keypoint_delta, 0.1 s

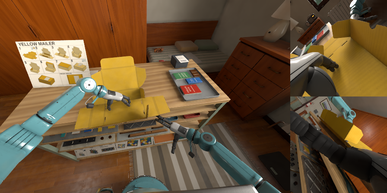R 132 606 280, -42 78 46, -71 -60 36, 96, tips 122 1 32, 27 143 97, 5 154 102. L -157 498 365, 2 100 2, -96 2 -28, 96, tips 16 10 122, 21 -106 124, 4 -107 125. Base. Head -4 48. Camera 1333, 0 74 67, 100 0 0

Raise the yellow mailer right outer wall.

R497493510500500500500500500t500500500i501500500m500500500 L500512500503499497494500496t504497501i500500500m498500501 B500500500 E500500
